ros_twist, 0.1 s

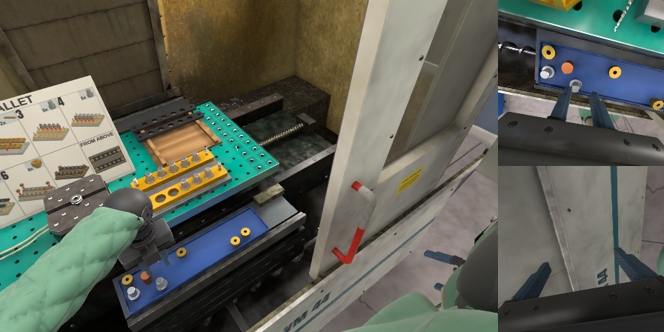R 239 -274 725, 81 8 -58, -57 -10 -81, 110. L 544 420 931, 0 0 -100, 8 -100 0, 32. Base. Camera 135 370 1568, 64 -32 -70, -49 -87 -4

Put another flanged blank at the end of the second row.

right_twist: {linear: {x: 0.000, y: 0.000, z: 0.000}, angular: {x: 0.00, y: 0.00, z: 0.00}}
right_gripper: {position: 0.110}
left_twist: {linear: {x: -0.034, y: 0.030, z: -0.055}, angular: {x: 0.00, y: 0.00, z: 0.00}}
left_gripper: {position: 0.032}
cmd_vel: {linear: {x: 0.000, y: 0.000}, angular: {z: 0.00}}
